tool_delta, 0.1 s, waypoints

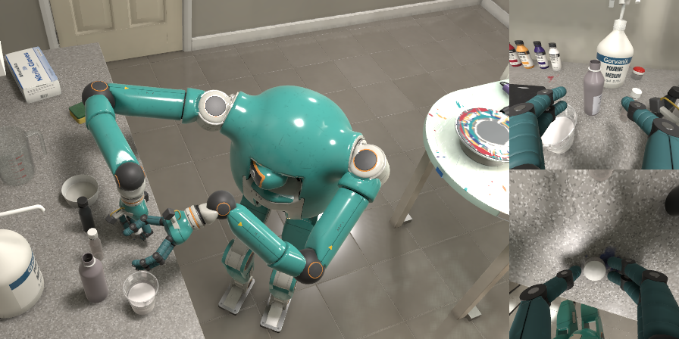R -212 1229 825, 0 100 0, -75 0 66, 37, tips 0 -27 145, 12 27 146, -12 27 146. L -185 1083 676, -87 32 -38, -40 -2 91, 79, tips 0 49 146, 12 -48 147, -12 -48 147. Camera 1246, 8 75 66, 100 -10 0

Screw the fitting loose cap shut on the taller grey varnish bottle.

R500500500500500500495t500503500i500498500m500498500 L499501500500500500499t500501500i500500500m500500500
